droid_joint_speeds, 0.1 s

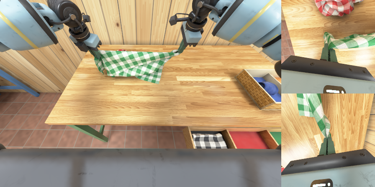R joints 125 31 -82 74 -100 89 -49, 669 -207 977, 28 1 -96, 96 2 28, 2. L joints 129 38 -92 82 -93 81 26, 651 232 952, 28 -4 -96, -32 -95 -5, 3. Torso joints 356. Base. Head 0 55. Camera 204 0 1245, 57 0 -82, 0 -100 0

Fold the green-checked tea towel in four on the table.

[-0.10, -0.09, -0.05, -0.19, -0.16, -0.25, -0.07, 1.00, -0.15, -0.15, -0.06, -0.26, -0.16, -0.17, -0.08, 0.95, -0.002, 0.000, 0.000, 0.00, 0.00, 0.00]
